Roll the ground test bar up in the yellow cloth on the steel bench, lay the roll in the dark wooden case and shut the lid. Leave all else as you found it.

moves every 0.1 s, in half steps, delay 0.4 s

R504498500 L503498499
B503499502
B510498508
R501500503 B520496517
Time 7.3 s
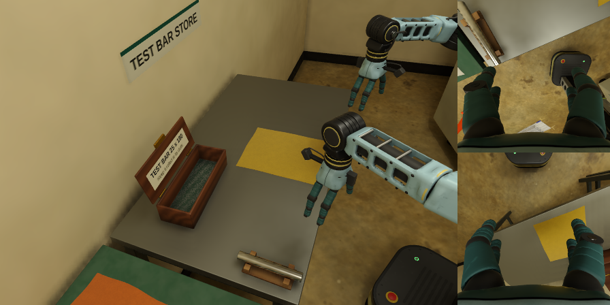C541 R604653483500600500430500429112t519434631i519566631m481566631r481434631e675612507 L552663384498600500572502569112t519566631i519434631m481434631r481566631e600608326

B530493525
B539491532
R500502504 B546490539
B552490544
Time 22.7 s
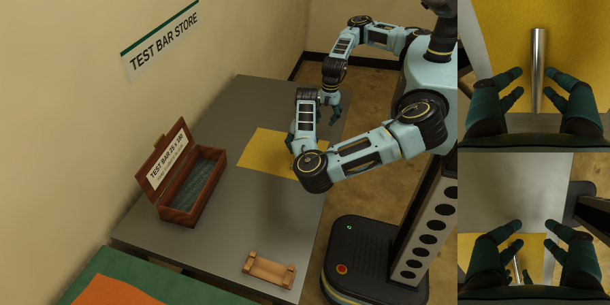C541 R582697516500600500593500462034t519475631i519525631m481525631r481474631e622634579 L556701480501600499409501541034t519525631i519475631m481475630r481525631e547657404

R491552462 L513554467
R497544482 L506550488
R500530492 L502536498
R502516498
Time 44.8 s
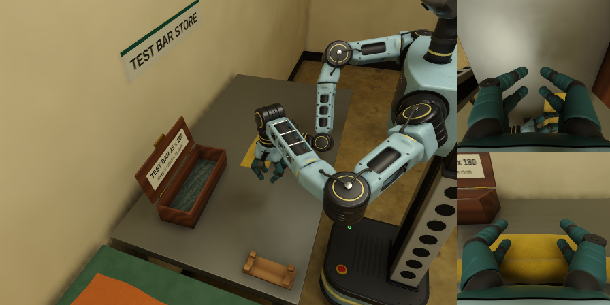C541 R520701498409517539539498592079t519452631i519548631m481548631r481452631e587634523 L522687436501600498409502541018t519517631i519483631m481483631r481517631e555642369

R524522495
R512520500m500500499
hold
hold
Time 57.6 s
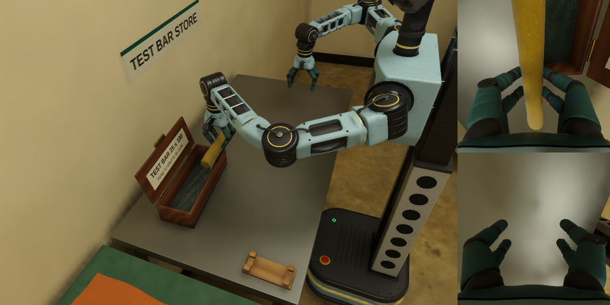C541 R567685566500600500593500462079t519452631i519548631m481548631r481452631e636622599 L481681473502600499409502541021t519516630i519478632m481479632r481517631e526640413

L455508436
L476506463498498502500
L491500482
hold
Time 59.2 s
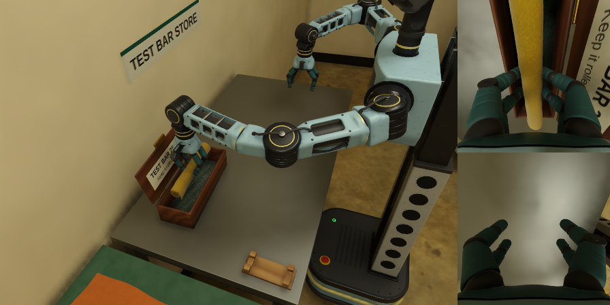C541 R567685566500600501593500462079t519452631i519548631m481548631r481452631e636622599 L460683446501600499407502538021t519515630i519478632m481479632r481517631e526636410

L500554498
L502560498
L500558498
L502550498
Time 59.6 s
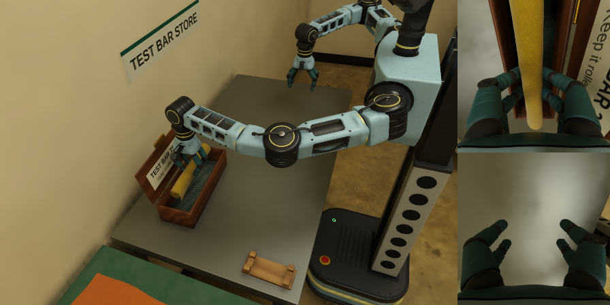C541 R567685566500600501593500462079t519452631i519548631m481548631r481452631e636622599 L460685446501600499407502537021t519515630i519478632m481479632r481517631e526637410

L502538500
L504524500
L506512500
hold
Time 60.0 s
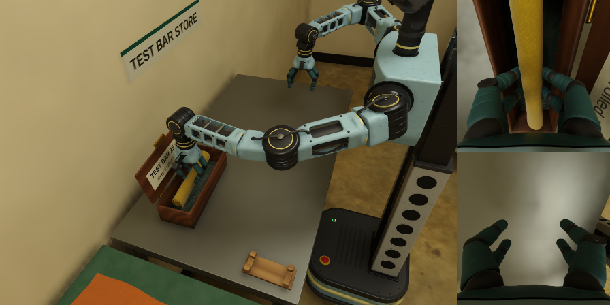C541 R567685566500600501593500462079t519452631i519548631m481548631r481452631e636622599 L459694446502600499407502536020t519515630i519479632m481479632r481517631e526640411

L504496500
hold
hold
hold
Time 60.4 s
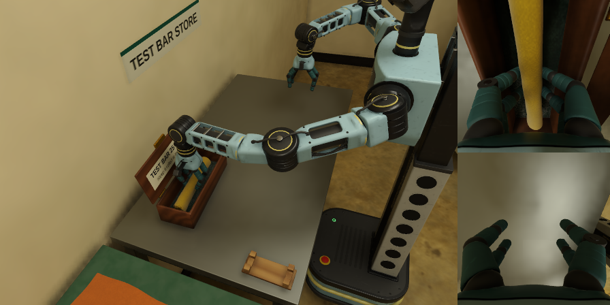C541 R567685566500600501593500462079t519452631i519548631m481548631r481452631e636622599 L459700446501600499407502536020t519515630i519479632m481479632r481517631e526642412

hold
hold
hold
hold
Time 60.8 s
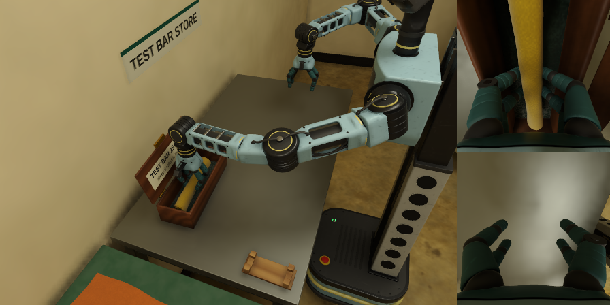C541 R567685566500600501593500462079t519452631i519548631m481548631r481452631e636622599 L459701446501600499407502536020t519515630i519478632m481479632r481517631e527642412

hold
L504492500
hold
hold
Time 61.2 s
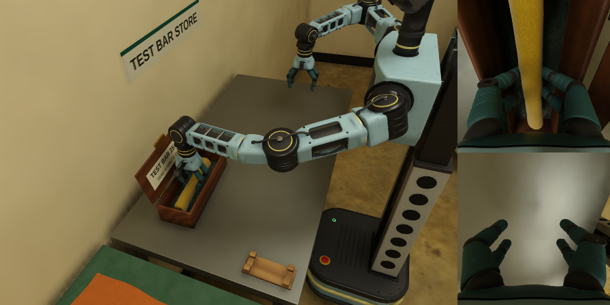C541 R567685566500600501593500462079t519452631i519548631m481548631r481452631e636622599 L459701446501600499407502536020t519515630i519478632m481479632r481517631e526642412

hold
hold
L504498500t500478489i500539478m500538478r500465479
Lt500491496i500522491m500522491r500481491
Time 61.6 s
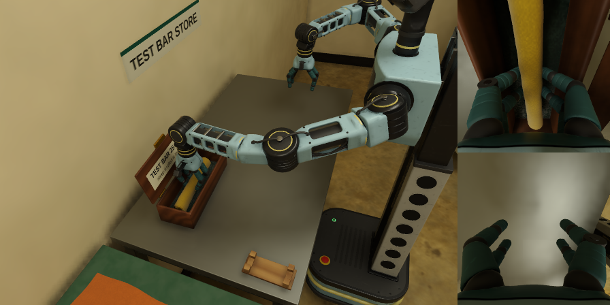C541 R567685566500600500593500462079t519452631i519548631m481548631r481452631e636622599 L459701446501600499407502536020t519515630i519478632m481479632r481517631e527642412

Lt500505500i500503498m500502498r500501499
Lt500509501i500497499m500496499r500507500
Lt500509501i500495500m500495500r500507500
Lt500507501i500496500m500495500r500506500
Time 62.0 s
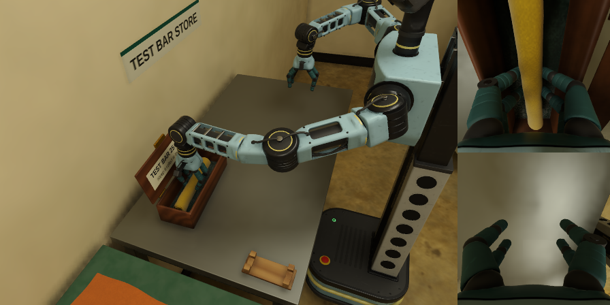C541 R567685566500600500593500462079t519452631i519548631m481548631r481452631e636622599 L459701446501600499407502536020t519515630i519478632m481479632r481517631e527642412

Lt500503500i500498500m500498500r500502500
Lt500502500
hold
hold
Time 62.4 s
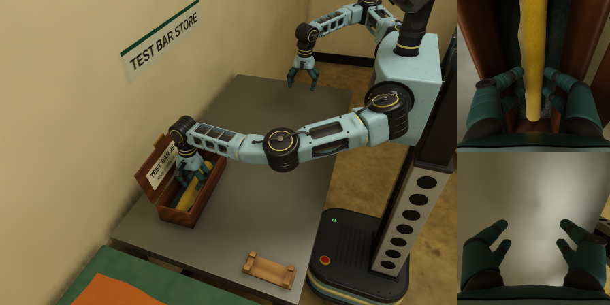C541 R568685566500600500593500462079t519452631i519548631m481548631r481452631e636622599 L459700446501600499407501536031t519524631i519477631m481477631r481523631e527642412

hold
L502486498
L502468496r500499499
L502442496t500501500r500499500
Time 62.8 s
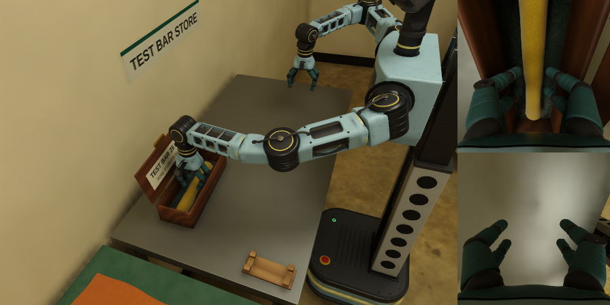C541 R568685566500600500593500462079t519452631i519548631m481548631r481452631e636622599 L459700446501600499407501536034t519525631i519475631m481475631r481526631e526642412

L504422496500500502500t500499500
L502402500502500510500
L498390502507500522500
L492382504514500537500t500499500
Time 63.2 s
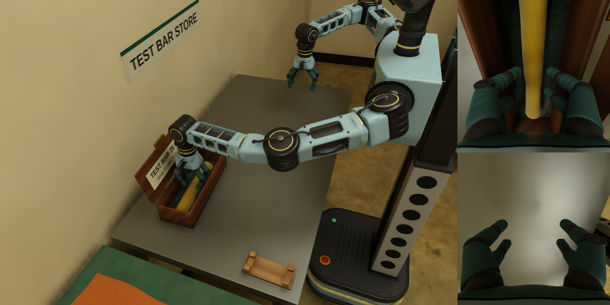C541 R567685566500600500593500462079t519452631i519548631m481548631r481452631e636622599 L459699446501600499407501536036t519527631i519475631m481475631r481525631e526642412

L486376507520500551500
L478380509522500559500
L469392513522500559500
L455412518520500555500
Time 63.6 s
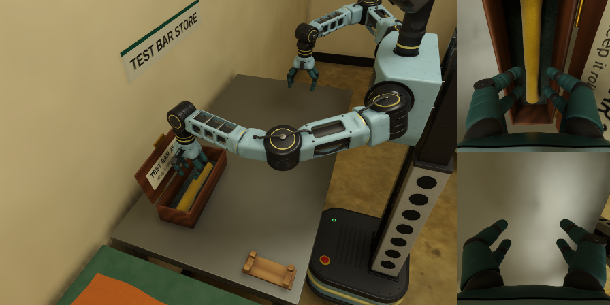C541 R568685566500600500593500462079t519452631i519548631m481548631r481452631e636622599 L459685446496600500407496536035t519526631i519475631m481475631r481525631e526637407

L445434520518502547500
L443454520516502539500
L451470518511500532500
L466482511
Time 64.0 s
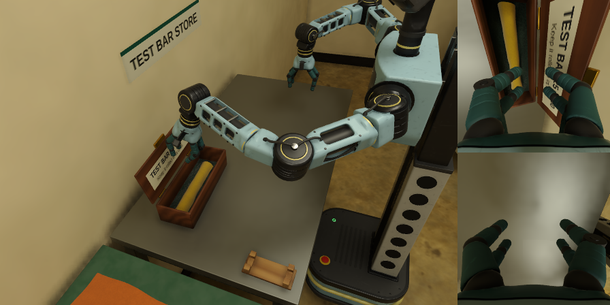C541 R568685566500600500593500462079t519452631i519548631m481548631r481452631e636622599 L455667447468594510412466534034t519525631i519475631m481475631r481525631e530634395

L484492507504500512500
hold
hold
hold
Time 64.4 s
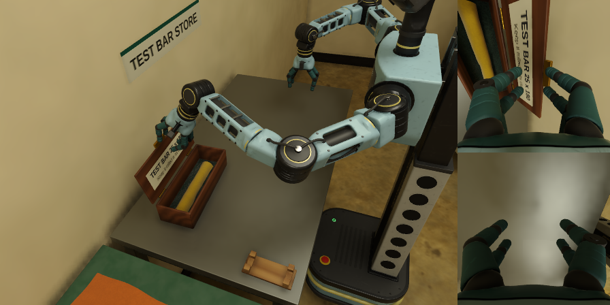C541 R567685566500600500593500462079t519452631i519548631m481548631r481452631e635622599 L446659451447583519423444530034t519525631i519475631m481475631r481525631e531634393

hold
hold
hold
hold
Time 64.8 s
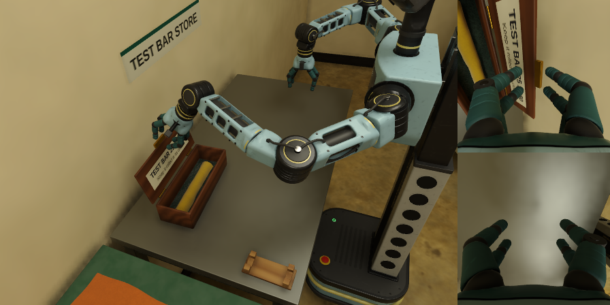C541 R568685566500600500593500462079t519452631i519548631m481548631r481452631e636622599 L443658452443580520426440529034t519525631i519475631m481475631r481525631e531635394

L502498500
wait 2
Le496508508
Le497524514
Le497542522
Le497554530
L502500500e497556536
Le498556542
L496502502e496546546
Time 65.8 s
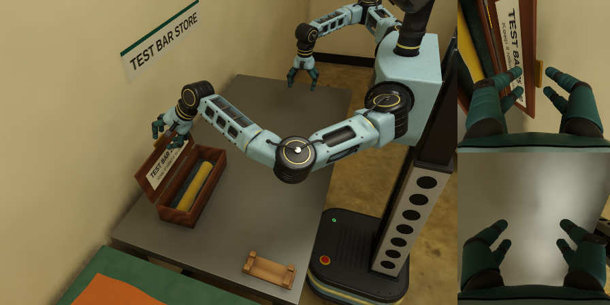C541 R568685566500600500593500462079t519452631i519548631m481548631r481452631e636622599 L443658452443580520426440529034t519525631i519475631m481475631r481525631e531636394

L484504507
L476510509
L476514511
L484522509
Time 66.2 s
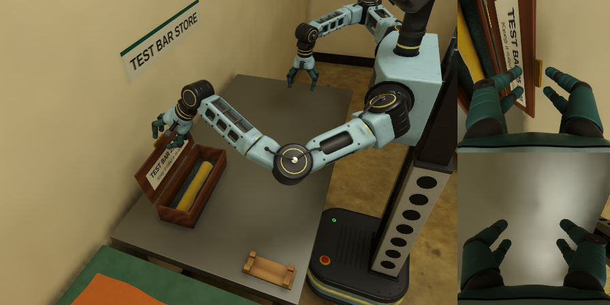C541 R568685566500600500593500462079t519452631i519548631m481548631r481452631e636622599 L443658452443580521426440529034t519525631i519475631m481475631r481525631e530644399

L494528506
L504526500
L512520496
L524510489
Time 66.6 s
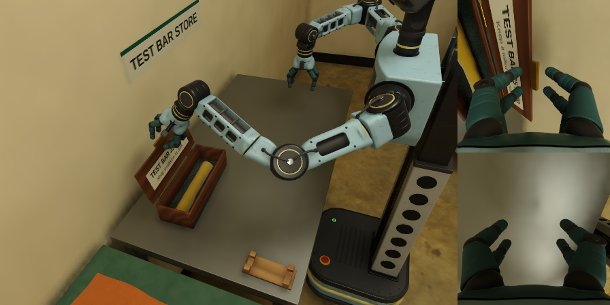C541 R568685566500600500593500462079t519452631i519548631m481548631r481452631e636622599 L440659453444580520425440529034t519525631i519475631m481475631r481525631e529647405

L537504484500500504500
L549502480502500506500
L555500476504500508500r500498499
L559504474504500512500i500501500m500501500r500497499
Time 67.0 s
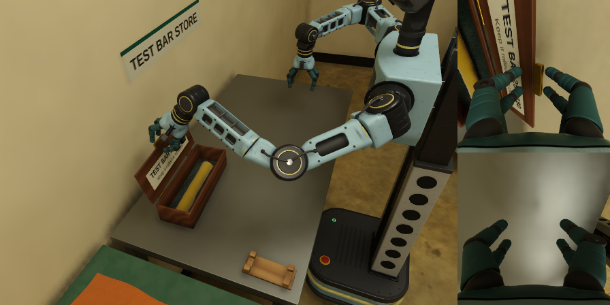C541 R568685566500600500593500462079t519452631i519548631m481548631r481452631e636622599 L440663454443580520426440529034t519525631i519475631m481475631r481525631e530648405

L563504475507500516500t500495499i500507499m500507499r500492498
L571512475507500520500t500494499i500510498m500510498r500490498
L577522473509500522500i500508498m500507498r500493498e572516411
L577532473509500524500t500503501i500495501m500495501r500504501
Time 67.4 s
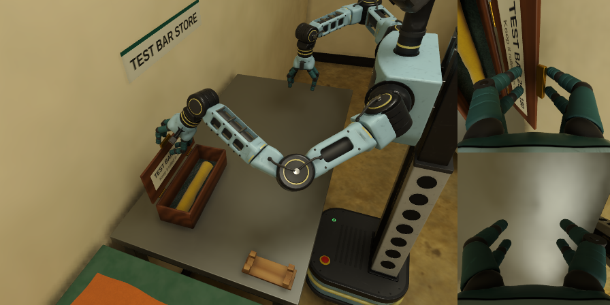C541 R568685566500600500593500462079t519452631i519548631m481548631r481452631e636622599 L446664451440578521428437528035t519526631i519475631m481475631r481526631e533652397

L577542475509502524500
L571548477507502522500
L567556481507502522500
L559562486507502522500
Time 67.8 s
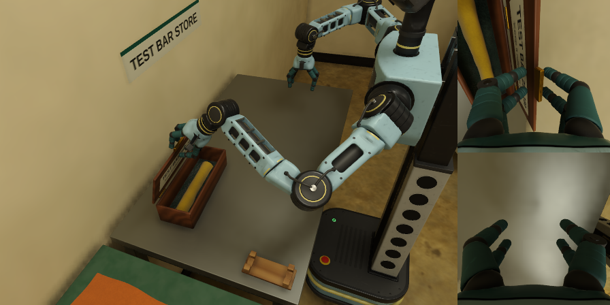C541 R568685566500600500593500462079t519452631i519548631m481548631r481452631e636622599 L455665447433570523434429525022t519521630i519482630m481482629r481518630e542655384

L552566488509502522500
L544564490509502520500e559518474
L536556495507502518500e568570501
L528546495507502516500e581620533
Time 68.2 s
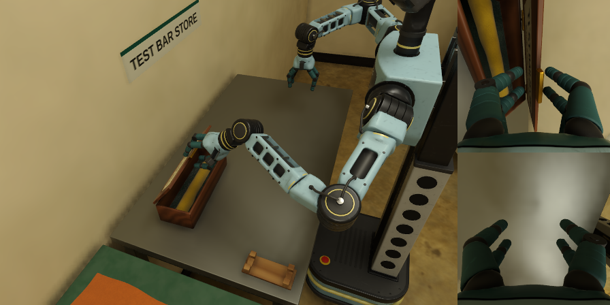C541 R568685566500600500593500462079t519452631i519548631m481548631r481452631e635622599 L466673443424560526444420522033t519525631i519476631m481476631r481524631e555653371

L520536493504500512500e589642560
L514530489502498508500e579624567
L510522492500498506500e558588558
L508516494e538554540
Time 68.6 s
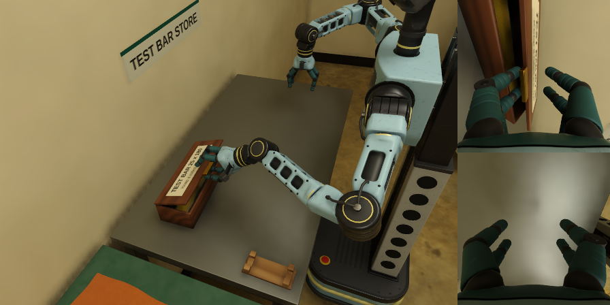C541 R568685566500600500593500462079t519452631i519548631m481548631r481452631e635622599 L473683441418550529454413518034t519525631i519475631m481475631r481525631e565655365

L504510498e523534529
L504506500e515524519
L502504500502500502500
L504504500
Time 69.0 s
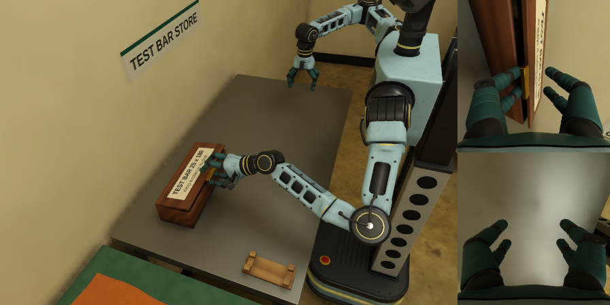C541 R568685566500600500593500462079t519452631i519548631m481548631r481452631e635622599 L475688441416545531458411517034t519525631i519475631m481475631r481525631e577674374

L504504500e511514514
L504504500500500502500
L504504500
L502504498
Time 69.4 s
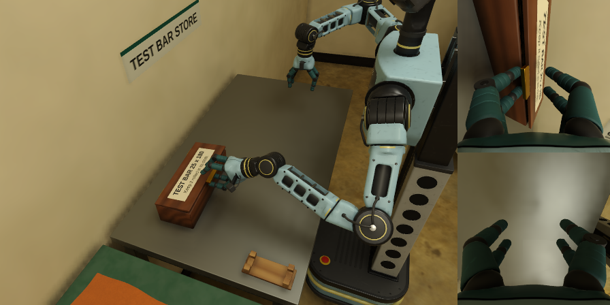C541 R568685566500600500593500462079t519452631i519548631m481548631r481452631e635622599 L475690440415544530459410517034t519525631i519475631m481475631r481525631e580679377

L502504498e506510512
L508504496500500498500
L520502493498500494500
L532498489496500488500
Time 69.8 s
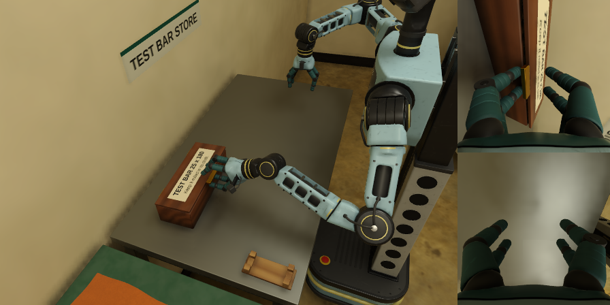C541 R568685566500600500593500462079t519452631i519548631m481548631r481452631e635622599 L476691440415543531460410516034t519525631i519475631m481475631r481525631e582680379

L539494486493500484500
L541484484491500476500
L537470484489498468500
L532458489489500464500
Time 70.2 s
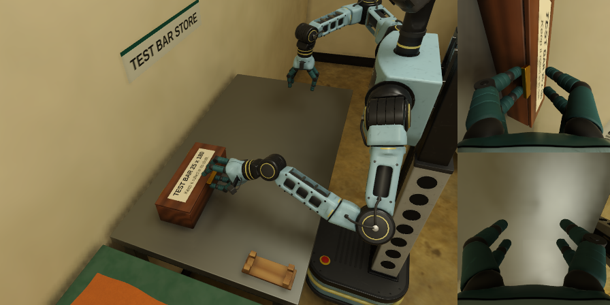C541 R568685566500600500593500462079t519452631i519548631m481548631r481452631e635622599 L476692440415544531459410517034t519525631i519475631m481475631r481525631e583681380

L528452489489500466500
L522460493491500474500
L514474493493500484500
hold
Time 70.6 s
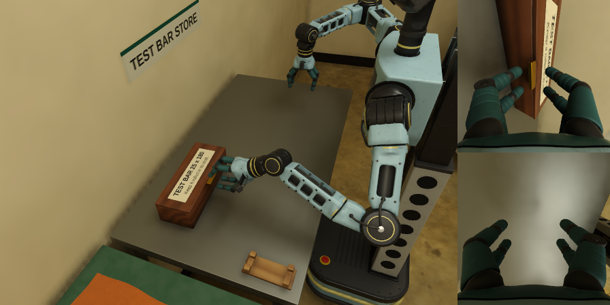C541 R568685566500600500593500462079t519452631i519548631m481548631r481452631e635622599 L483690437421554528450416520034t519525631i519475631m481475631r481525631e584678376

L504494498
hold
hold
L512478498496500488500t500505500i500495500m500495500r500506500
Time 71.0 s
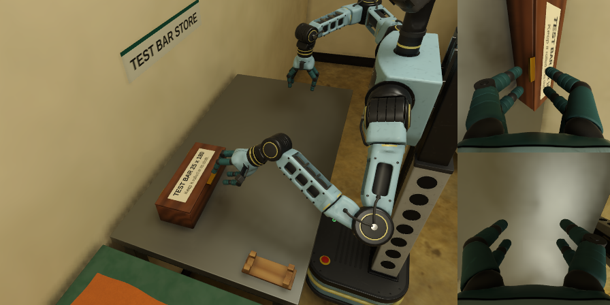C541 R568685566500600500593500462079t519452631i519548631m481548631r481452631e635622599 L486683436430567525438426524034t519525631i519475631m481475631r481525631e576673373

L522458493491500476500t500517500i500483500m500483500r500517500
L536430489486500461500t500528500i500472500m500472500r500528500
L543414484482500451500t500535500i500465500m500464500r500536500
L549404482480502445500t500524499e393392488
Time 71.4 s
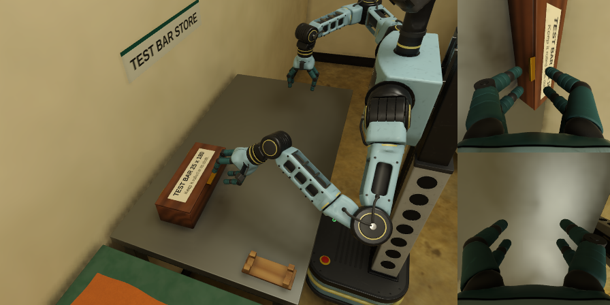C541 R568685566500600500593500462079t519452631i519548631m481548631r481452631e635622599 L487683436431568524437427525034t519525631i519475631m481475631r481525631e575673373

L551402480480502443500t500513498e403372486
L545416480482500451500e425378489
L535432483486498461500i500498499e448404496
L523458487491498474500e470440499
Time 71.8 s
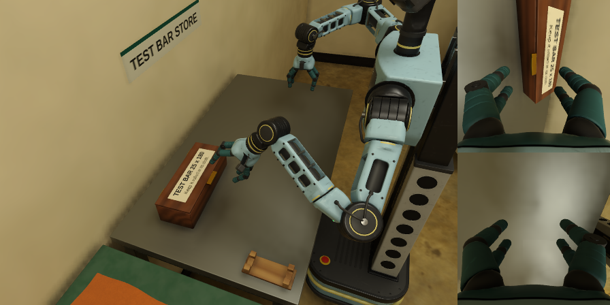C541 R568685566500600501593500462079t519452631i519548631m481548631r481452631e635622599 L491675435443580520426440529087t518553633i519449633m481449633r481550632e566666372

L514476491e484472503
hold
L504496498
hold
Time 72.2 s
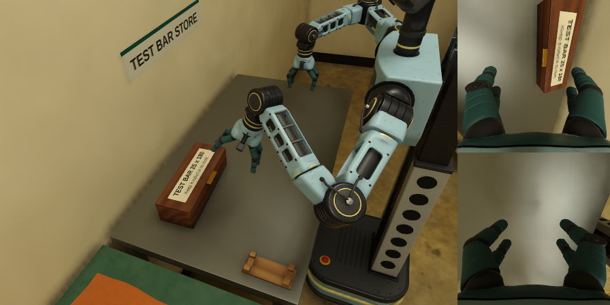C541 R567685566500600501593500462079t519452631i519548631m481548631r481452631e635622599 L498661432466594511413465534112t518566631i519435632m481434631r481566631e552648370

hold
hold
hold
hold
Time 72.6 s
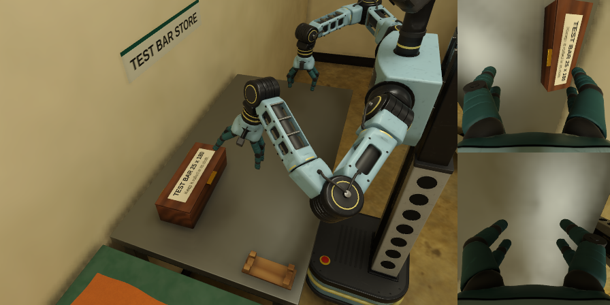C541 R568685566500600501593500462079t519452631i519548631m481548631r481452631e635622599 L500658431472596509411471534112t518566631i519434631m481433631r481566631e551644370

hold
hold
hold
hold
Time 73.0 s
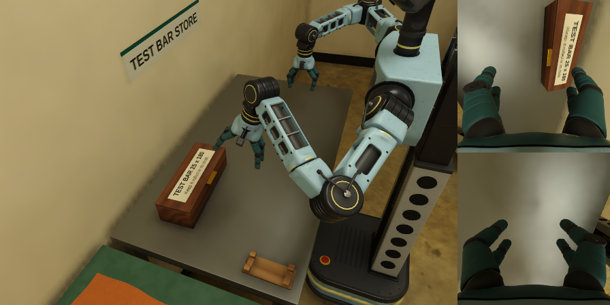C541 R568685566500600500593500462079t519452631i519548631m481548631r481452631e635622599 L500658431472596509411471534112t518566631i519434631m481433631r481566631e551644370

hold
hold
hold
hold
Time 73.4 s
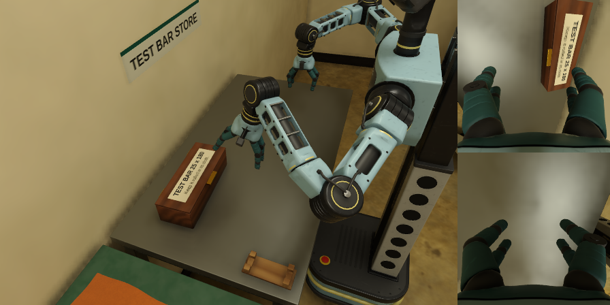C541 R568685566500600500593500462079t519452631i519548631m481548631r481452631e635622599 L500658431472596509411471534112t518566631i519434631m481433631r481566631e551644370

done
